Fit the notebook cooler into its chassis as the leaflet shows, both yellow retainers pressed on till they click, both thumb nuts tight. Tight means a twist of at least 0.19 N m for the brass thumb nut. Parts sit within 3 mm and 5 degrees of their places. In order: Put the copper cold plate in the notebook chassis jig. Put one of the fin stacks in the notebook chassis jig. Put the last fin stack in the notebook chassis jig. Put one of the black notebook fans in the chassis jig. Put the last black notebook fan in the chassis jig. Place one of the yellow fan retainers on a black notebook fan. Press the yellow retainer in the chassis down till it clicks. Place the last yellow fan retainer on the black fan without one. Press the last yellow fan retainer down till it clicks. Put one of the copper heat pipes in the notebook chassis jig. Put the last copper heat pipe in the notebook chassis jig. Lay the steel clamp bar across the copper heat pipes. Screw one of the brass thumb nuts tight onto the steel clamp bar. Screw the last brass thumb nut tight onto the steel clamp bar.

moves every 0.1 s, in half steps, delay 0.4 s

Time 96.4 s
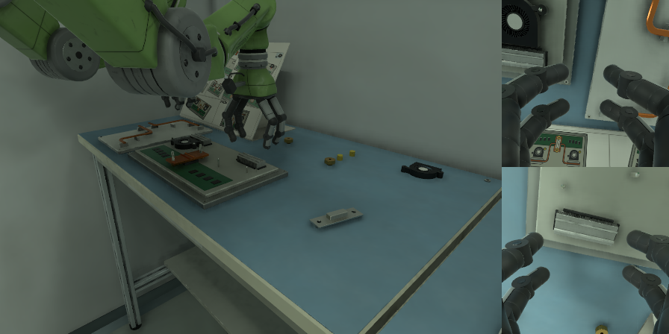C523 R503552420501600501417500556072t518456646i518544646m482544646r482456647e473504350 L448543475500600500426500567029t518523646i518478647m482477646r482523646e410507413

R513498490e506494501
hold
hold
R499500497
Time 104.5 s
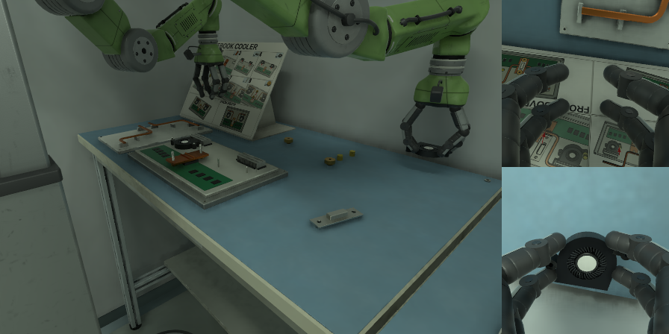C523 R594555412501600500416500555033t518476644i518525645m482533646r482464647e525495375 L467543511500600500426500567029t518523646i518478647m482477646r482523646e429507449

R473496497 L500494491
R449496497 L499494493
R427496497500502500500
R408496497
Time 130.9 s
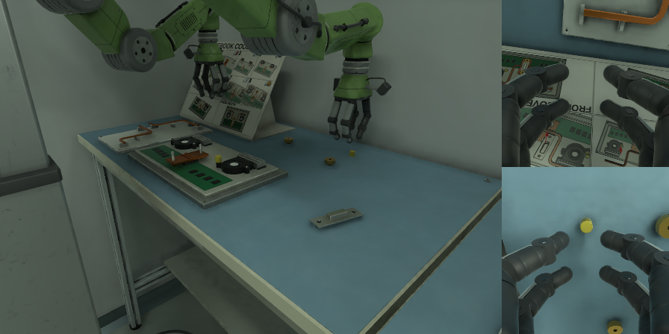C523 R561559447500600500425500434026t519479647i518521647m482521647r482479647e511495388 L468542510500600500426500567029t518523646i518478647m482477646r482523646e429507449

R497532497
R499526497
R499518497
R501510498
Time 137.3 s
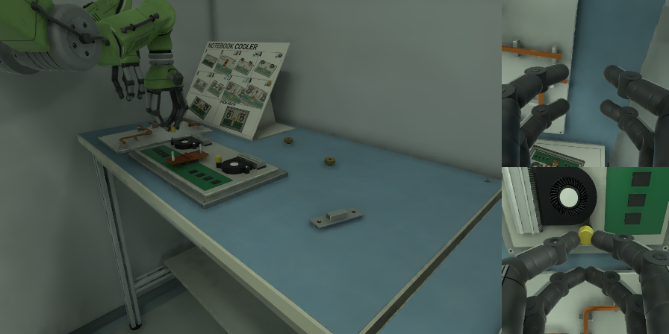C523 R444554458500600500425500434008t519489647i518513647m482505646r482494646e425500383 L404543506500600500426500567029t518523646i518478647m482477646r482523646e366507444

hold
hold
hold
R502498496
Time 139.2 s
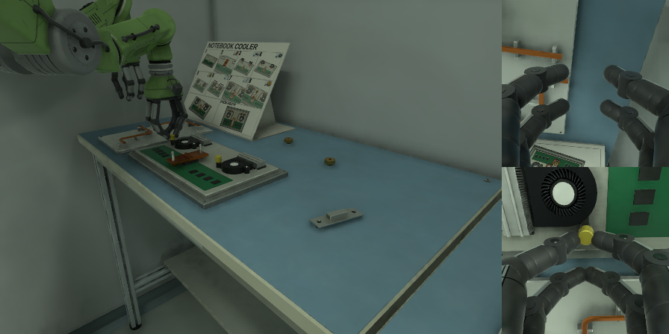C523 R444559458500600500425500434008t519489647i518513646m482505646r482494646e425501383 L404542505500600500426500567029t518523646i518478647m482477646r482523646e366507444

Rt500498500i500502500m500502500r500498500
Rt500498500i500502500m500502500r500498500
Rt500495500i500505500m500507500r500493500
Rt500495500i500505500m500511500r500491500
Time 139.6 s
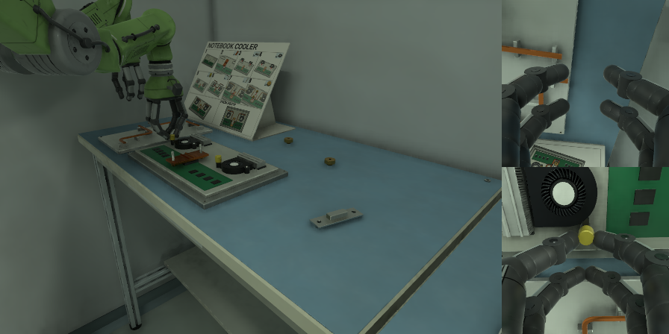C523 R444560458500600500425500434011t519488647i518514647m482506646r482492646e425501384 L404542506500600500426500567029t518523646i518478647m482477646r482523646e366507444

Ri500503500r500492500
Rr500494501
hold
R501490498
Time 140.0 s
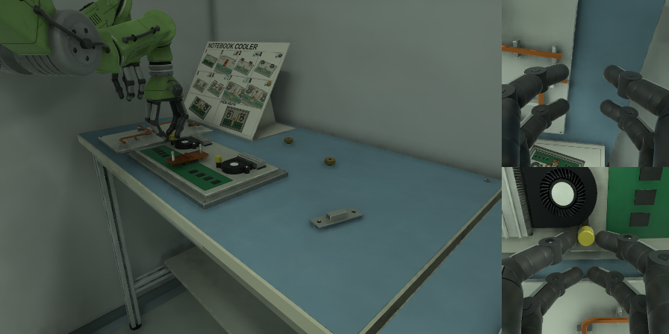C523 R444560458500600500425500434018t519484647i518517647m482510646r482488646e425501383 L404543506500600500426500567029t518523646i518478647m482477646r482523646e366507444

R501484498
R502480494m500501500
R502480490500502500500
R501486492
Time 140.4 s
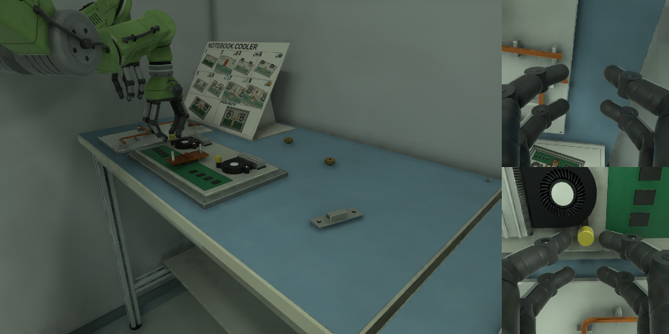C523 R444560458500600500425500434022t519481647i518520647m482518646r482481647e425501383 L404542506500600500426500567029t518523646i518478647m482477646r482523646e366507444

hold
hold
Rt500503500i500497500m500498500r500503500
Rt500505500i500495500m500496500r500505500
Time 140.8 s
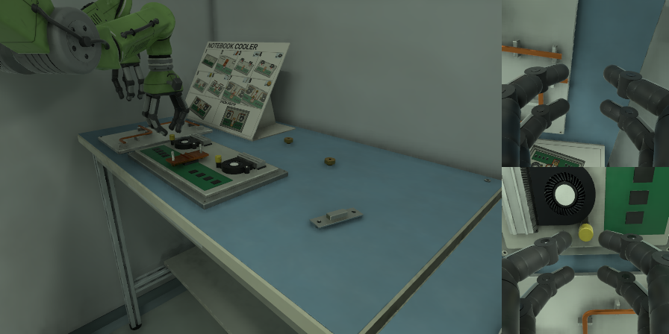C523 R444556458500600500424500435022t519481647i518520647m482519646r482481647e425501383 L404543506500600500426500567029t518523646i518478647m482477646r482523646e366507444

Rt500505500i500495500m500496500r500506500
Rt500505500i500495500m500496500r500506500
Rt500505500i500495500m500496500r500506500
Rt500505500i500495500m500496500r500506500
Rt500505500i500495500m500496500r500506500
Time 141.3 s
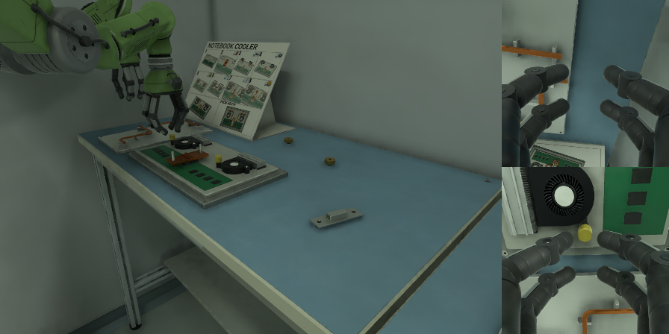C523 R444556458500600500424500435018t519484647i518518647m482518646r482483647e425501383 L404543506500600500426500567029t518523646i518478647m482477646r482523646e366507444

Rt500505500i500495500m500496500r500506500
Rt500504500i500495500m500496500
R501504498i500495500m500495500
R501508498m500495500
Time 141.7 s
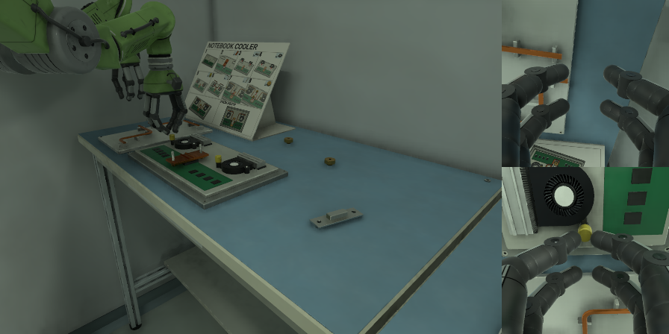C523 R444556457500600500424500435006t519490647i518512647m482513646r482490647e425501383 L404542506500600500426500567029t518523646i518478647m482477646r482523646e366507444

R499510497m500495500
R500514496t500505498i500493497m500495498r500507497
R502516496t500508496i500489495m500491495r500511494
R501518498t500511495i500485493m500487493r500517492
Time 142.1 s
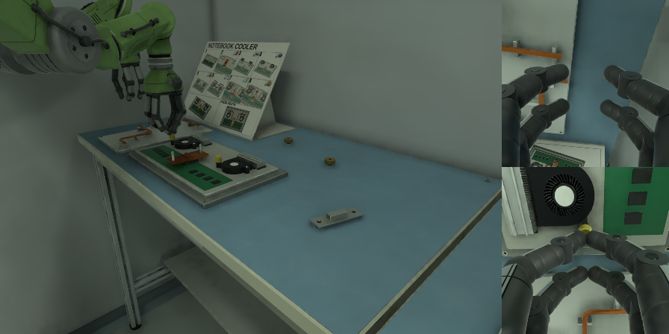C523 R444556458500600500424500435000t519494647i518508647m482509647r482495647e425501383 L404542506500600500426500567029t518523646i518478647m482477646r482523646e366507444

hold
hold
R500510496
R500502496i500486495r500514493
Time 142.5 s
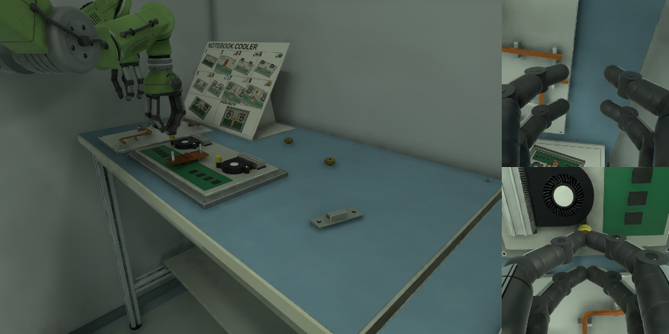C523 R444556458500600500424500435000t519494647i518507646m482507647r482495647e425501383 L404542505501600500426500567029t518523646i518478647m482477646r482523646e366507444

R500500496t500504497i500492497m500493496r500507495
R500498496t500494499i500504500m500504499r500495499
Rt500487500i500512501m500511500r500486500
Rt500488501i500513501m500511501r500486501
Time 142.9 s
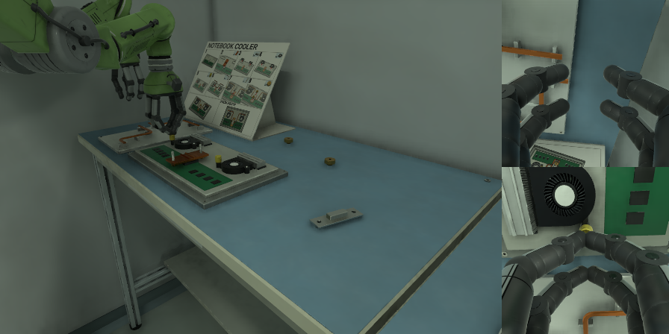C523 R444557458501600500424500435000t519495647i518506645m482507646r482496647e425501384 L404542505500600500426500567029t518523646i518478647m482477646r482523646e366507444

R500506496t500491501r500489501
R500514496
R499516497
R499514497
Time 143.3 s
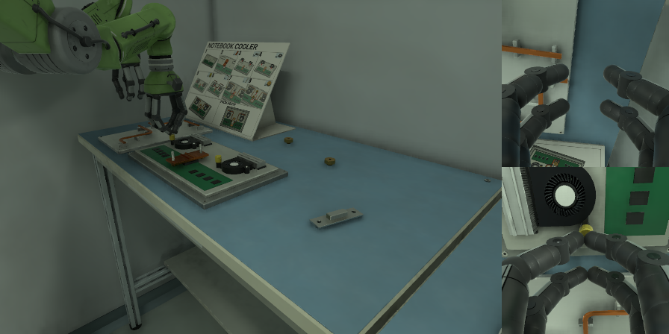C523 R444557458500600500424500435003t519490646i518509646m482510646r482492646e425501383 L404543506500600500426500567029t518523646i518478647m482477646r482523646e366507444

R499508497
hold
hold
hold
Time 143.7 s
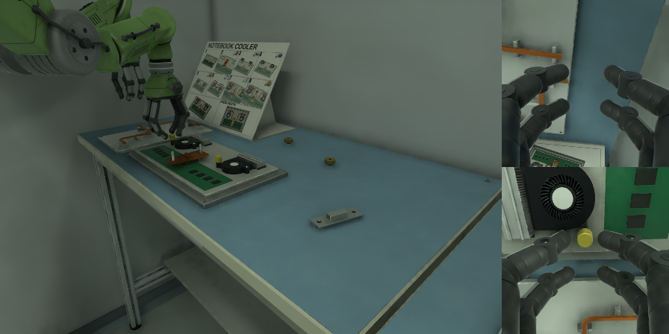C523 R444559458500600500424500435022t519481647i518519647m482518647r482482647e425501383 L404542506500600500426500567029t518523646i518478647m482477646r482523646e366507444

Rt500506500i500494500m500495500r500506500
hold
Rt500506500m500495500r500506500
Rt500506500i500494500m500494500r500506500
Rt500501500i500494500m500495500r500506500
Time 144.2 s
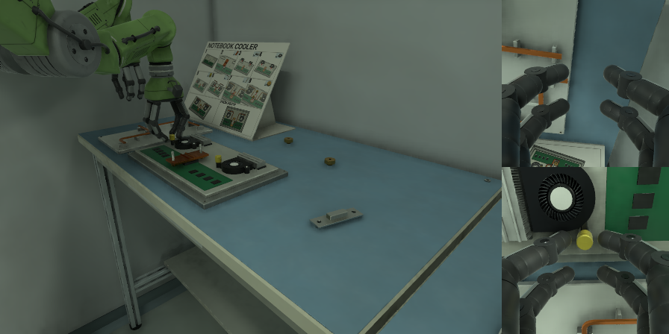C523 R444560458500600500424500435022t519481647i518519647m482519647r482481647e425502383 L404542506500600500426500567029t518523646i518478647m482477646r482523646e366507444

Ri500499500m500494500r500506500
Rm500494500r500506500
Ri500500499m500494500
R501498498t500506498i500492497m500496498r500504498
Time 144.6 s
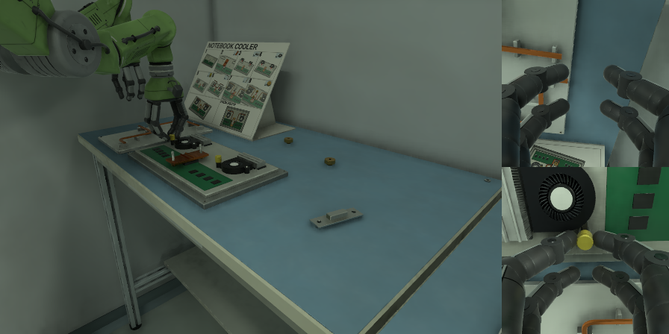C523 R444560458500600500424500435011t519487647i518514647m482513647r482488647e425502383 L404543506500600500426500567029t518523646i518478647m482477646r482523646e366507444

R501496498t500509497i500486495m500492495r500509495
R501494498t500512495i500482493m500488493r500513492
R501490498
R501490498
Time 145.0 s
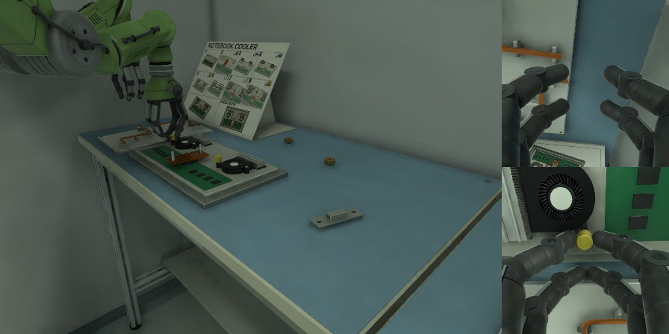C523 R444560457500600500424500435011t519486647i518514647m482507647r482493648e425502383 L404542506500600500426500567029t518523646i518478647m482477646r482523646e366507444

R501488498r500511495
hold
hold
hold
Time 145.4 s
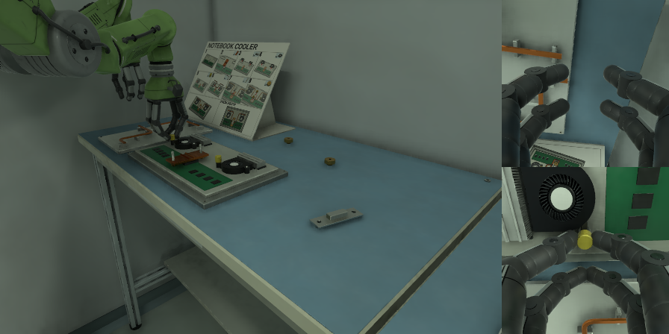C523 R444560457500600500424500435008t519488647i518512648m482506646r482495646e425502383 L404543506500600500426500567029t518523646i518478647m482477646r482523646e366507444

hold
R498494499
R497490501
R497488501
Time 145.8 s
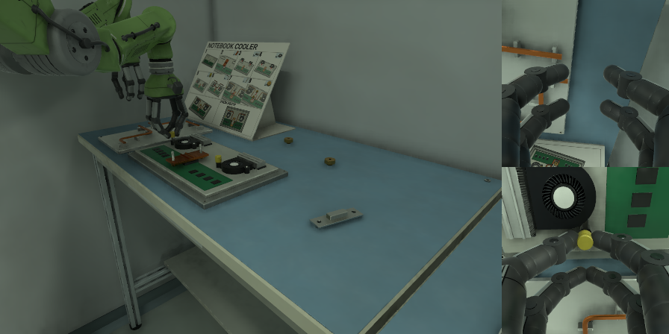C523 R444558458500600500424500435008t519488647i518512647m482506646r482495646e425501383 L404542505500600500426500567029t518523646i518478647m482477646r482523646e366507444

R496490498
hold
R499498497
hold
hold
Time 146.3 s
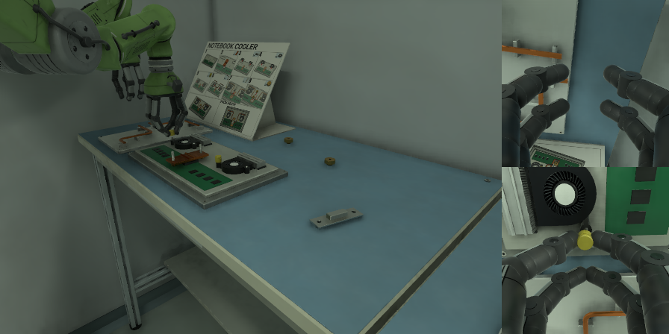C523 R444557458500600500424500435008t519488647i518512647m482506646r482495646e425501383 L404543506500600500426500567029t518523646i518478647m482477646r482523646e366507444

R502504494
R503510493
R501514492
R500514496
R501510498
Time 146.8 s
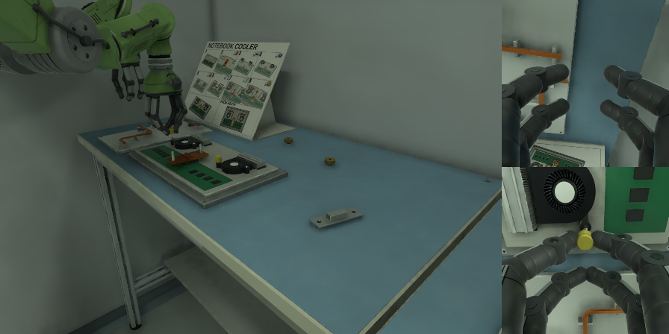C523 R444556458500600500424500435008t519488647i518512647m482506646r482495646e425501384 L404543506500600500426500567029t518523646i518478647m482477646r482523646e366507444

R501506498
R500504496
hold
hold
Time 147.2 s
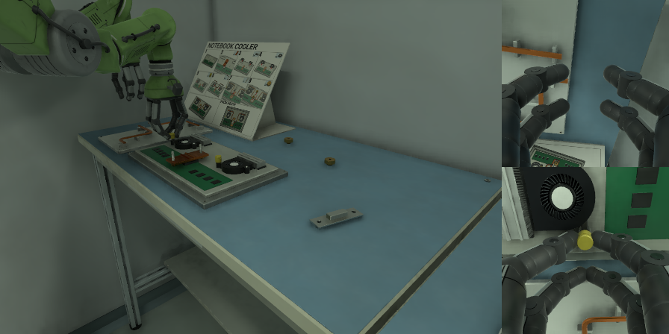C523 R444560458500600500424500435008t519488647i518512647m482506646r482495646e425502383 L404542506500600500426500567029t518523646i518478647m482477646r482523646e366507444

hold
Rt500505498i500492497m500494498r500506498
Rt501500500i500499500m500499500r500501500
Rt500499500i500501500m500501500r500499500
Rt500498500i500502500m500502500r500499500
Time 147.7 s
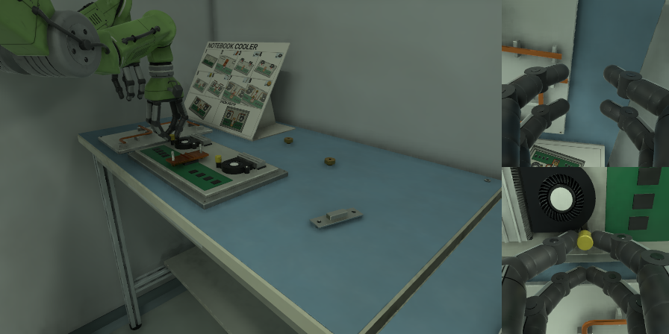C523 R444560457500600500424500435008t519488647i518512647m482506646r482495646e425502383 L404542506500600500426500567029t518523646i518478647m482477646r482523646e366507444

R501500498i500502499m500502499r500498499
Rt500497500i500503500m500503500r500497500
Rt500492500i500506500m500509500r500489500
Rt500491500i500505500m500509501
Rt500492499m500508500
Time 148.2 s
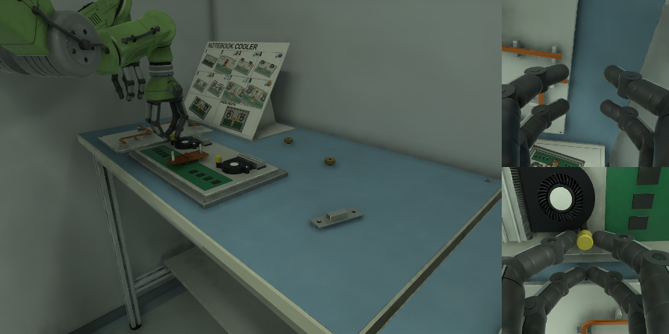C523 R444560457500600500424500435012t519486647i518514648m482508646r482493646e425502383 L404543506500600500426500567029t518523646i518478647m482477646r482523646e366507444

Ri500501499r500496500
R499494497t499498499m500502500
R499486497t499500500
R501480498t500503500
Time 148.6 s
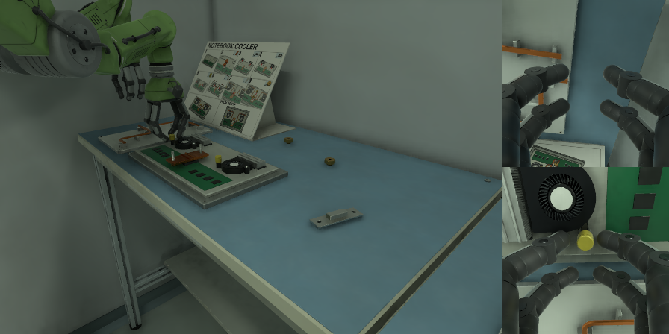C523 R444560458500600500424500435024t519478647i518519647m482516646r482484646e425502383 L404543506500600500426500567029t518523646i518478647m482477646r482523646e366507444

R502478496t500505500
R501482498
R499490497
hold
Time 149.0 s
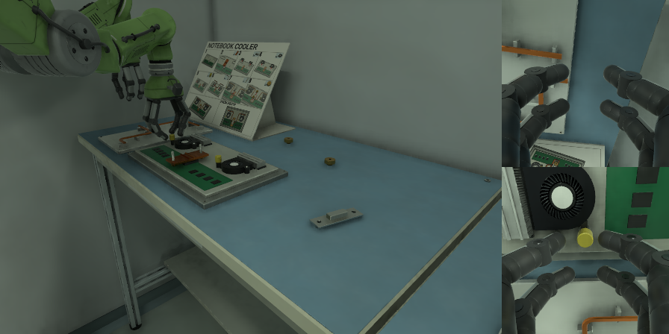C523 R444559458500600500424500435027t518476646i518519646m482519646r482482646e425502383 L404543506500600500426500567029t518523646i518478647m482477646r482523646e366507444

hold
Rt500503500i500495500m500496500r500504500
hold
Rt500503500m500495500r500504500
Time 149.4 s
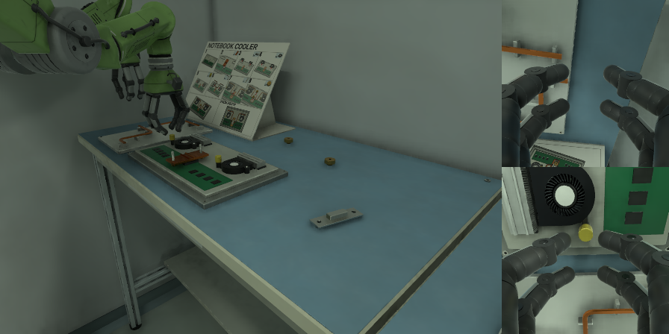C523 R444556458500600500424500435023t518481646i518519646m482519646r482482646e425501383 L404543506500600500426500567029t518523646i518478647m482477646r482523646e366507444

Rt500503501i500495500m500495500r500504500
Rt500503501i500495500m500495500r500504500
Rt500504500i500495500m500495500r500504500
Rt500505500i500495500m500495500r500504500
Rt500505500i500495500m500495500r500504500
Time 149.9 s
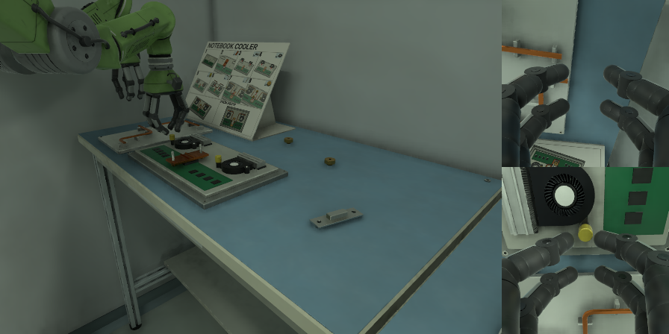C523 R444556458500600500424500435016t518484646i518515646m482515646r482485646e425501383 L404542506500600500426500567029t518523646i518478647m482477646r482523646e366507444

Rt500505500i500495500m500495500r500504500
Rt500505500i500496500m500496500r500505500
R499500497t500503500i500499500m500499500r500502500
R501504498t500504498i500494497m500494497r500506497
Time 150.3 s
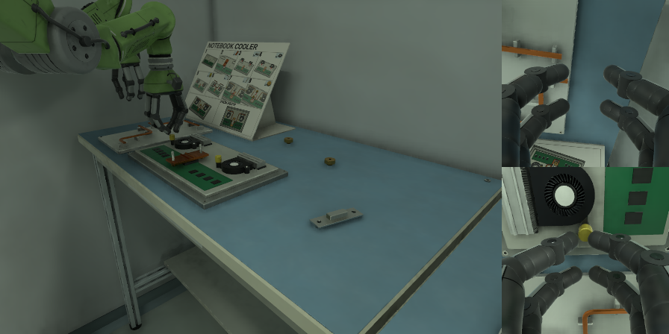C523 R444556458500600500424500435006t518488646i518510647m482510647r482489646e425501383 L404543506500600500426500567029t518523646i518478647m482477646r482523646e366507444

R501508498t500508496i500487494m500488494r500511494
R500510496t500510495i500485493m500485493r500514493
R500512496
R500514496i500486494
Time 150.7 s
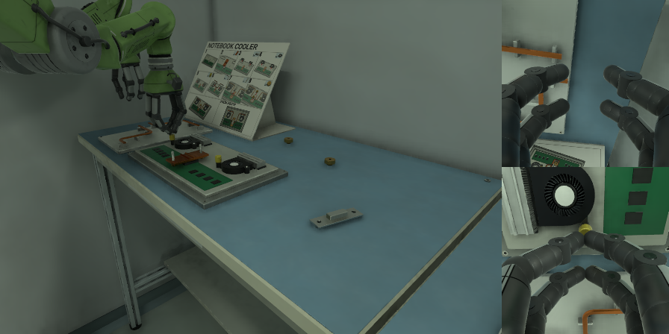C523 R444556458500600500424500435000t518493647i518507647m482506647r482492647e425501383 L404542506500600500426500567029t518523646i518478647m482477646r482523646e366507444

R502514496
hold
R502510496
R502502496
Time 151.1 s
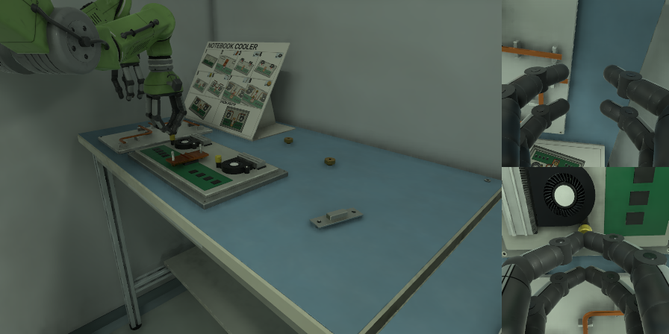C523 R444557458500600500424500435000t518494646i518504645m482505646r482494646e425501383 L404542505501600500426500567029t518523646i518478647m482477646r482523646e366507444

R502498496t500507496i500489495m500489494r500511495
R502496496t500499498i500499498m500499497r500502498
R500496496t500491500i500510500m500510500r500491500
Rt500488501i500514501m500514501r500487501
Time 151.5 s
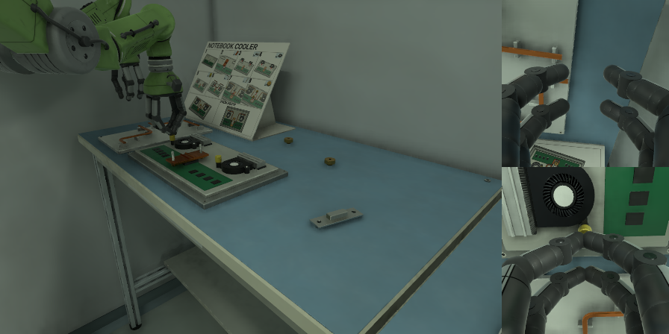C523 R444557458500600500424500435000t518494646i518504645m482505646r482494646e425501383 L404542505501600500426500567029t518523646i518478647m482477646r482523646e366507444

R497500497
R499508497i500508501r500493501
R499516497
R501518498
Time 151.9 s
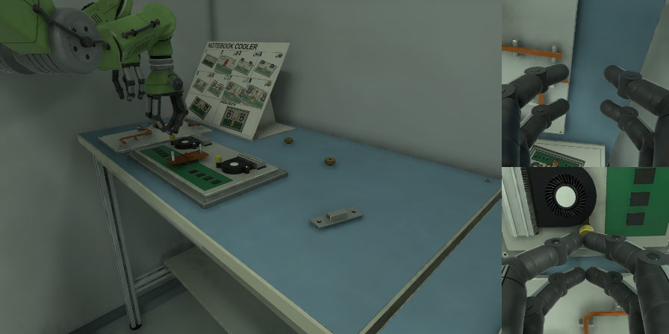C523 R444557458500600500424500435004t518489646i518508645m482509645r482491645e425501383 L404543506500600500426500567029t518523646i518478647m482477646r482523646e366507444

R501512498
hold
hold
hold
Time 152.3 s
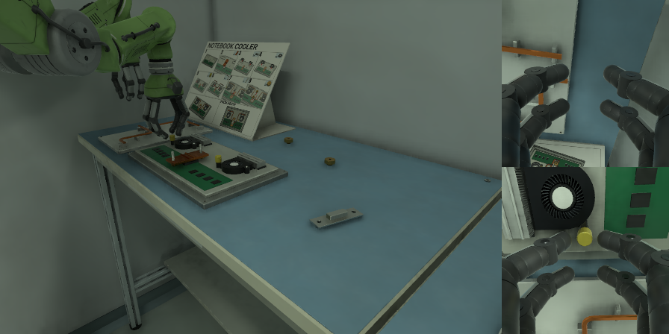C523 R444559458500600500424500435022t518481647i518519647m482519647r482481647e425501383 L404542506500600500426500567029t518523646i518478647m482477646r482523646e366507444

Rt500506500i500495500m500494500r500505500
hold
Rt500506500i500495500m500494500r500505500
Rt500506500i500495500m500494500r500505500
Rt500503500i500495500m500494500r500505500
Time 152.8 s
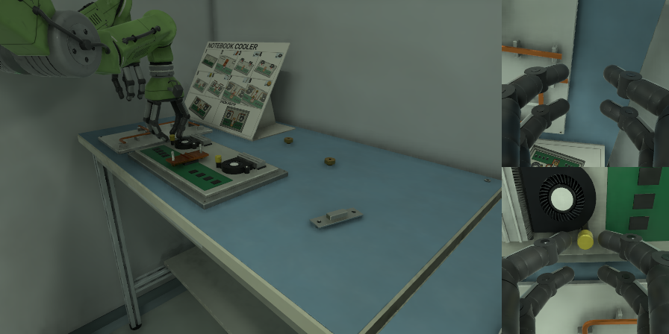C523 R444560458500600500424500435022t518481647i518519647m482519647r482481647e425502383 L404542506500600500426500567029t518523646i518478647m482477646r482523646e366507444

Rt500500499i500499500m500494500r500505500
Ri500500499m500494499r500505500
Rm500495500r500505500
R499498497r500505500
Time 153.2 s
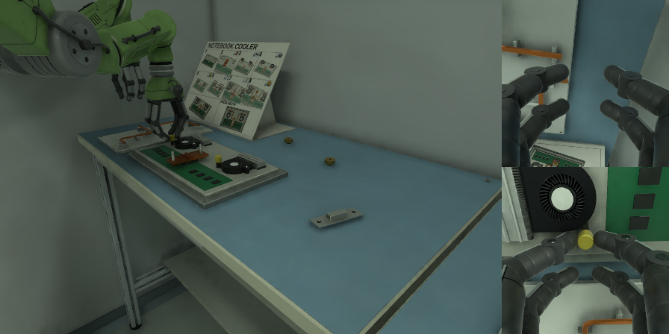C523 R444560458500600500424500435012t518487647i518515647m482513647r482486647e425502383 L404543506500600500426500567029t518523646i518478647m482477646r482523646e366507444

R499496497t500504499i500493498m500495498r500504498
R499492497t500508497i500488496m500491495r500509495
R501492498t500510496i500485494m500487492r500512493
R501492498t500510496
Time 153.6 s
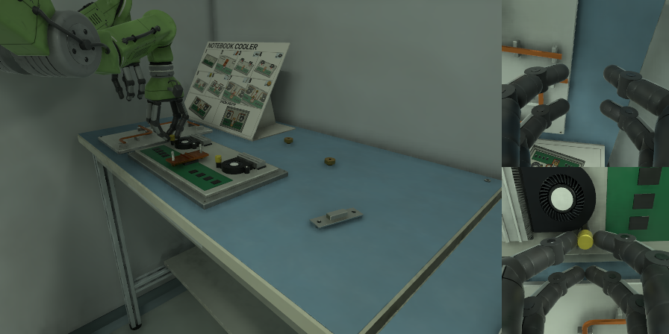C523 R444560458500600500424500435012t518486647i518515647m482507647r482491647e425502383 L404542506500600500426500567029t518523646i518478647m482477646r482523646e366507444

R501490498t500510496i500486494m500488494r500512494
hold
hold
R500496496
